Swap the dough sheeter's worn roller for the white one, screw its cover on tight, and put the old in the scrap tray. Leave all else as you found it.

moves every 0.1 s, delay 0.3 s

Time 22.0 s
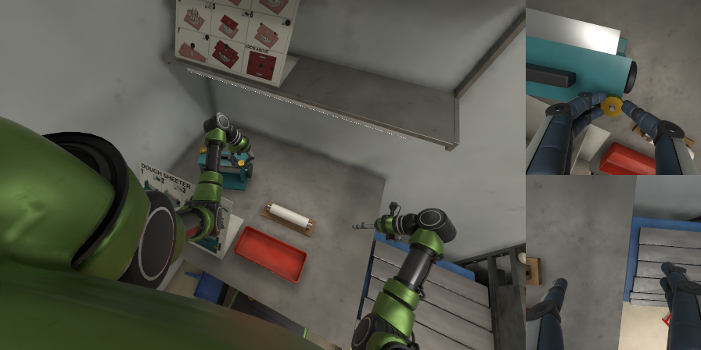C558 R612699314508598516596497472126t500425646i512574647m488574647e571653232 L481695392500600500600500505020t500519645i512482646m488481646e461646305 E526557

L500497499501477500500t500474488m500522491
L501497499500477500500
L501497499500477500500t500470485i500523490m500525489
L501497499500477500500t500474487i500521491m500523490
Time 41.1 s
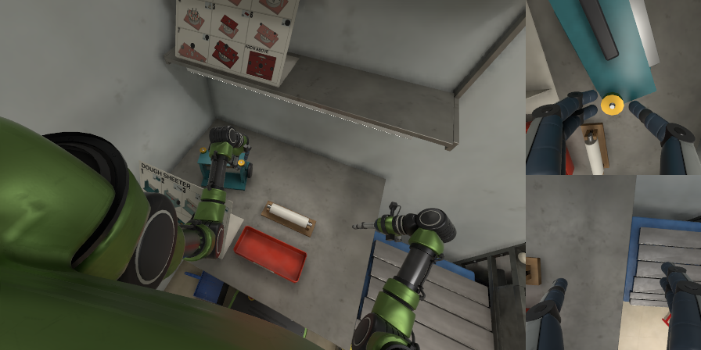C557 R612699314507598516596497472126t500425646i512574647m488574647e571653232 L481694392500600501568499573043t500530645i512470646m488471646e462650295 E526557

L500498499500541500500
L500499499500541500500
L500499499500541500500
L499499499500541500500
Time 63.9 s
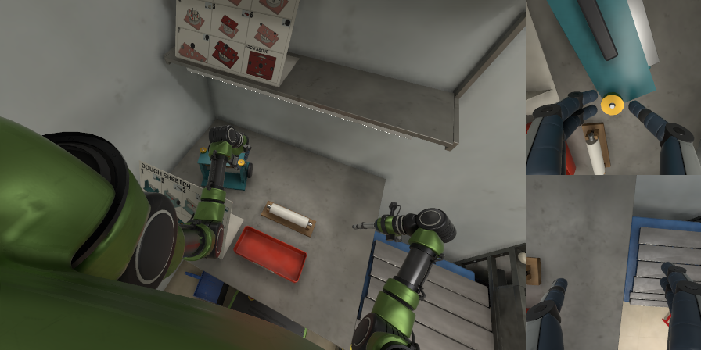C557 R612699314507598516596497472126t500425646i512574647m488574647e571653232 L481694392500600501569499572043t500530645i512470646m488470646e462650295 E526557

L500499499500540499500
L500499499500540499500
L500499499500540500500
L499499499500540500500
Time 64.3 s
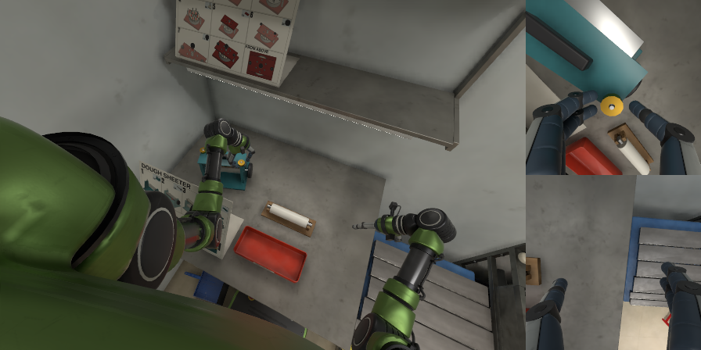C557 R612699314508598516596497472126t500425646i512574647m488574647e571653232 L481694392501600501595499532044t500531645i512470646m488470646e462648301 E526557

L499499499500540500500
L500499499500537500500
L501499498499531500500
L501499498499521500500
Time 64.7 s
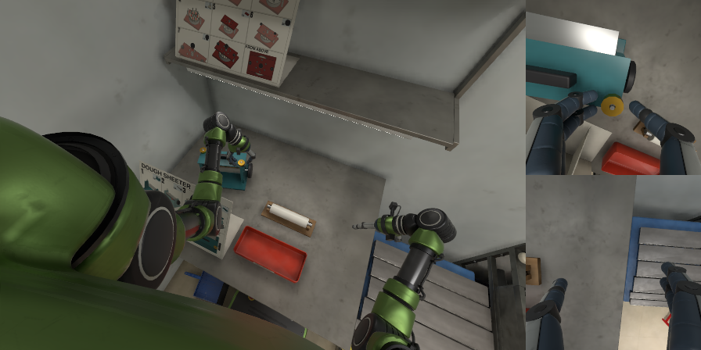C557 R612699314508598516596497472126t500425646i512574647m488574647e571653232 L481694393501600501599499485044t500531645i512470646m488470646e461645309 E526557

L500499498500512500500
hold
L500499499500501500500
Lt500495500i500504500m500504500
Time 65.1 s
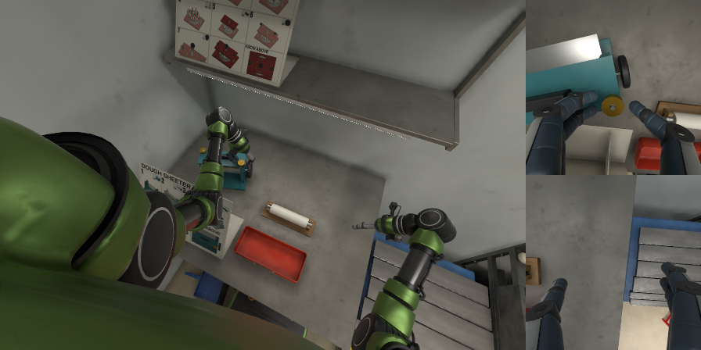C557 R612699314508598516596497472126t500425646i512574647m488574647e571653232 L481694393501600500591499458044t500531645i512470646m488470646e462642313 E526557

hold
Li500504500m500504500
Lt500495500i500504500m500504500
Li500504500m500504500
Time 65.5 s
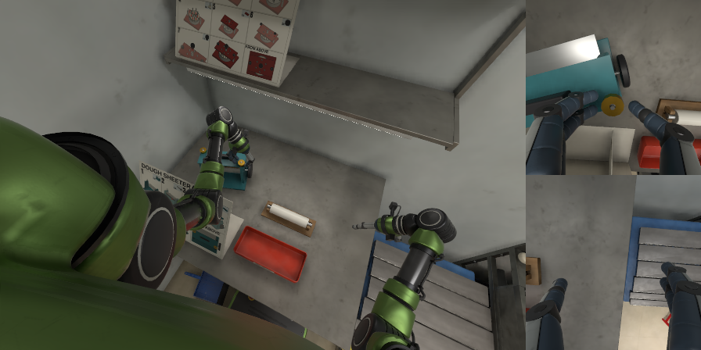C557 R612699314508598516596497472126t500425646i512574647m488574647e571653232 L481694393501600500590499456038t500528645i512473646m488473646e462642314 E526557

Lt500495500i500504500m500504500
Lt500495500i500504500m500504500
Lt500501500i500504500m500504500
Lt500501500i500504501m500504501
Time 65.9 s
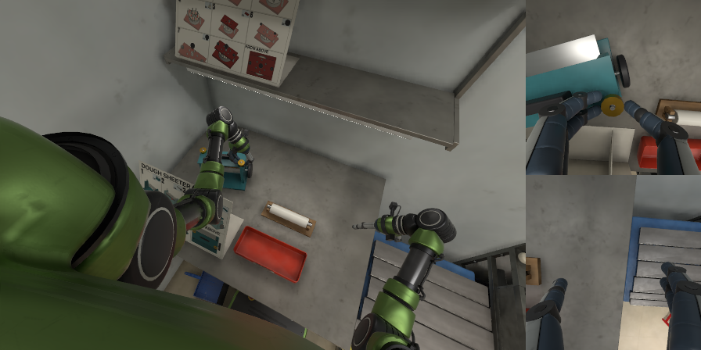C557 R612699314508598516596497472126t500425646i512574647m488574647e571653232 L481694393501600500590499456030t500523645i512476646m488477646e462642314 E526557

Li500504501m500499501
Li500505500m500499500
Lt500499499i500501499m500502499
Lt500486495i500510496m500512496
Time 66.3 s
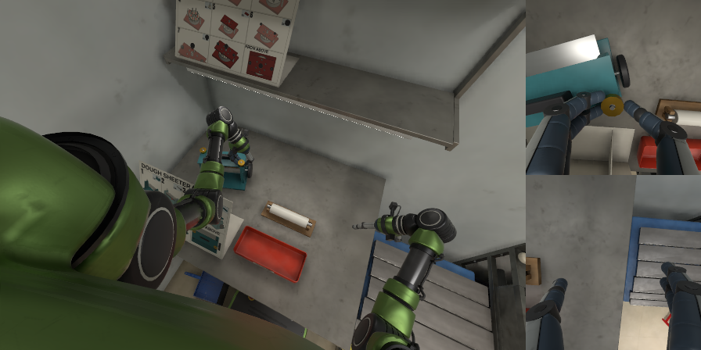C557 R612699314508598516596497472126t500425646i512574647m488574647e571653232 L481694393501600500590499456026t500523646i512480647m488479647e462642314 E526557

Lt500474489i500519492m500521492
Lt500472487i500522491m500523491
Lt500476489i500519492m500521492
L499498498500498500500
L499498498500493500500
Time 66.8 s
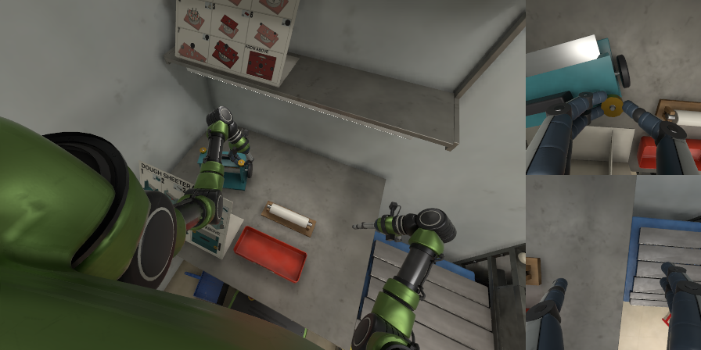C557 R612699314508598516596497472126t500425646i512574647m488574647e571653232 L481694393501600500590499456021t500520644i512483646m488481646e462642314 E526557

L499498498500487500500t500475488i500520491m500522491
L500498498500482500500t500472486i500523490m500525489
L500498498500479500500t500469483i500525488m500528487
L500498498500477500500t500468482i500526487m500529486
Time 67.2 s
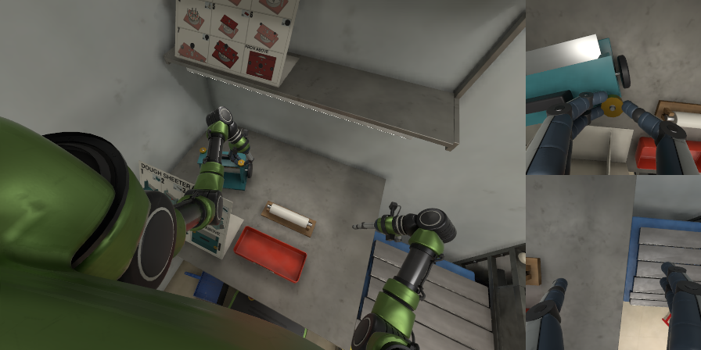C558 R612699314508598516596497472126t500425646i512574647m488574647e571653232 L481694392501600500593499462020t500520644i512484646m488481646e462642312 E526557

L500498497500476499500
L500497497501476499500t500469483m500530486
L500497497501476499500
L500497497500476500500
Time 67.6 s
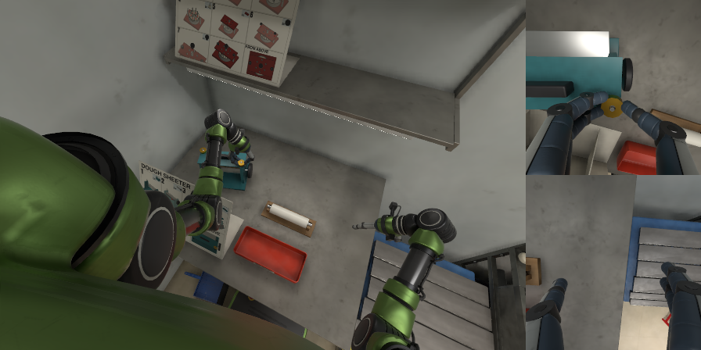C558 R612699314508598516596497472126t500425646i512574647m488574647e571653232 L481694392501600500599499483019t500519644i512484646m488481646e462644310 E526557

L500497497500476500500
L500497497500476500500
L501497497500476500500
L501497497500476499500
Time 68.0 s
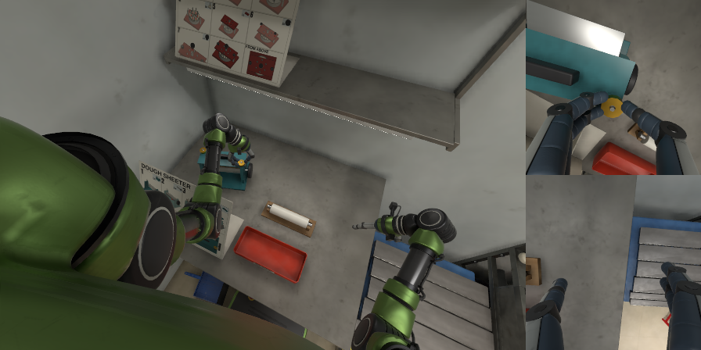C558 R612699314508598516596497472126t500425646i512574647m488574647e571653232 L481694392501600500599499514019t500519644i512484646m488481646e462647304 E526557

L501497497501476499500
L501496497501476499500
L501496497501476500500
L502496498500476500500
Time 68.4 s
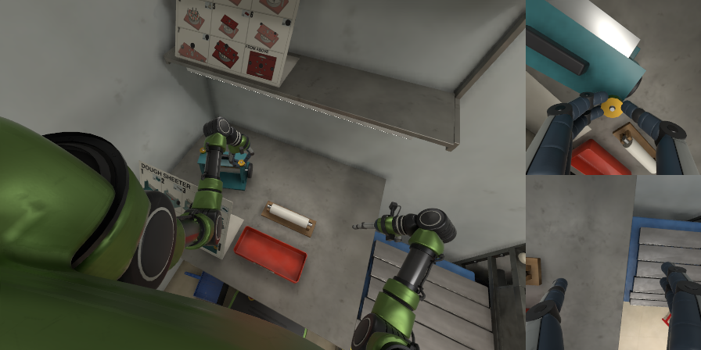C558 R612699314508598516596497472126t500425646i512574647m488574647e571653232 L481694392501600500593499538019t500519644i512484646m488481646e462648300 E526557

L502496498500476500500
L502496498500476500500
L502496498501476500500
L502496498501477500500
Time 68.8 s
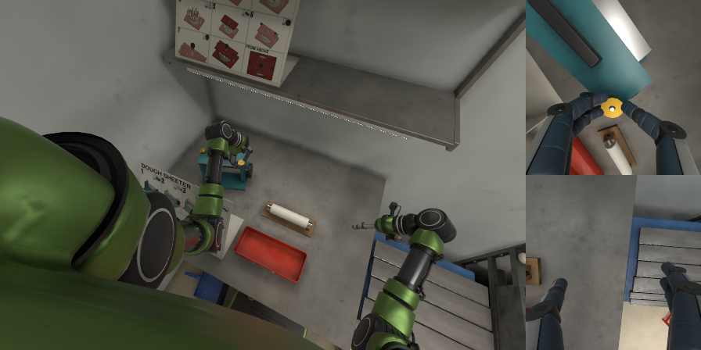C558 R612699314508598516596497472126t500425646i512574647m488574647e571653232 L481694392500600500576500564019t500519643i512484646m488481646e462650296 E526557

L502496498501477500500
L502496498501476499500
L502496498501477499500
L503496499501480500500
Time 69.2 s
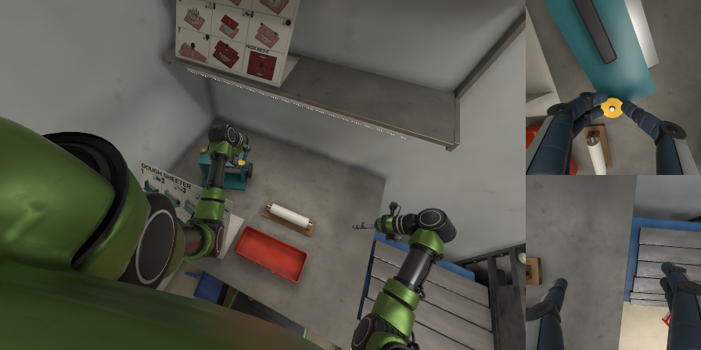C558 R612699314508598516596497472126t500425646i512574647m488574647e571653232 L481694392500600500556500583019t500519644i512484646m488481646e463651293 E526557

L503496499501486500500
hold
hold
hold
